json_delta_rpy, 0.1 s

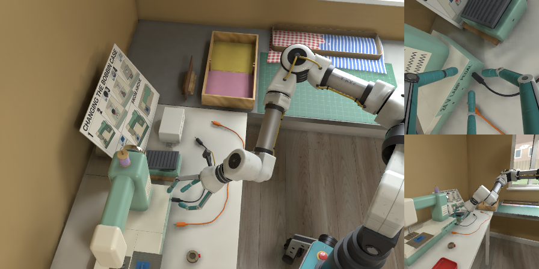R 601 222 825, 59 31 -75, -66 -34 -67, 50, tips 0 -37 201, 25 14 200, -25 14 199. Base. Camera 198 714 1982, 33 -51 -79, -84 -55 1

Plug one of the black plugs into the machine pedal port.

{"arm": {"position": {"x": -0.4, "y": -0.1, "z": -0.9}, "rotation": {"roll": 0.2, "pitch": -0.2, "yaw": 0.0}, "grip": 0.25, "index": {"index_x": -1.8, "index_y": -1.5, "index_z": -0.1}, "middle": {"middle_x": 0.8, "middle_y": -0.9, "middle_z": 0.1}}}
